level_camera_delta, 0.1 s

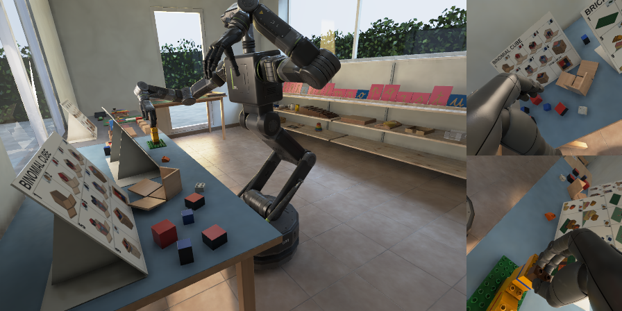R -482 275 1360, -1 100 -7, 51 -6 -86, 10, tips 16 34 124, 23 60 125, 6 58 126, -10 43 56, -22 42 50. L -37 18 847, 0 100 -1, 85 0 53, 96, tips 15 12 123, 21 -106 124, 4 -106 125, -13 -107 122, -28 -104 102. Base. Camera 1146, -2 34 94, 100 6 0

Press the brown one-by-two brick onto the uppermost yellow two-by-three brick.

R501502499500500500490t502524490i499489496m499486494r500500500l501499500 L500500500500500500500 B500500500
